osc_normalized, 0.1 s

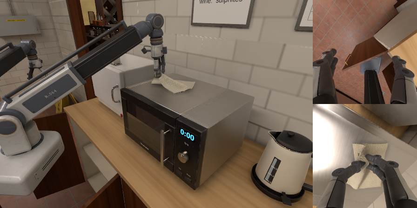R 380 -723 1245, 5 -9 -99, 96 -27 7, 0, tips 0 -7 145, 12 8 146, -12 8 146. L 683 169 1098, 0 0 -100, 0 -100 0, 126, tips 0 75 145, 12 -74 147, -12 -74 147. Camera -491 -765 1520, 89 6 -46, 6 -100 -1

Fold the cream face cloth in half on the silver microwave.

[0.035, -0.011, -0.038, -0.005, -0.006, 0.000, 1.00, 0.000, 0.000, 0.000, 0.000, 0.000, 0.000, 0.000, 0.000, 0.000, 0.000, 0.000, 0.000, 0.000, 0.000, 0.000, -1.00, 0.000, 0.000, 0.000, 0.000, 0.000, 0.000, 0.000, 0.000, 0.000]
